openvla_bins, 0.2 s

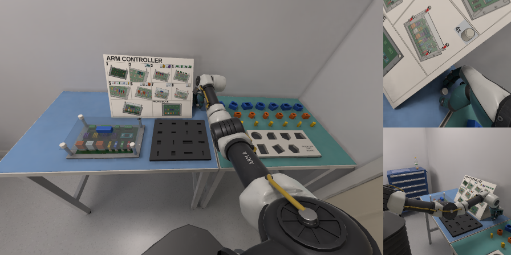R 37 -138 891, -9 68 73, -48 -67 56, 32, tips 15 23 124, 24 70 125, 6 70 125, -10 40 66, -22 39 59. Base. Head -36 40. Camera 574, 9 -68 -73

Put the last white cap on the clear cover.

128 128 128 128 128 128 84 128 128 128 128 128 128 128 128 128 128 128 128 128 128 128 128 128 128 128 128
